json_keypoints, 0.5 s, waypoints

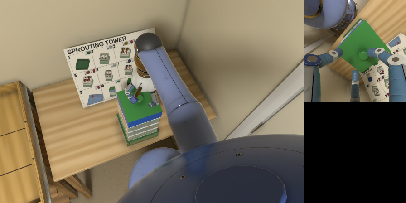R 343 37 331, -1 -1 -100, 97 23 -1, 58, tips 0 -37 147, 32 18 147, -32 18 146. Base. Camera -35 242 1047, 42 -27 -86, -41 -91 9
{"arm": {"points": [344.5, 37.6, 451.4, 305.3, 27.6, 331.8, 381.3, 45.7, 330.9], "thumb": [0.0, -37.3, 146.6], "index": [32.1, 18.4, 147.0], "middle": [-31.9, 18.4, 146.3]}, "base": [0.0, 0.0, 0.000]}

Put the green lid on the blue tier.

{"done": true}
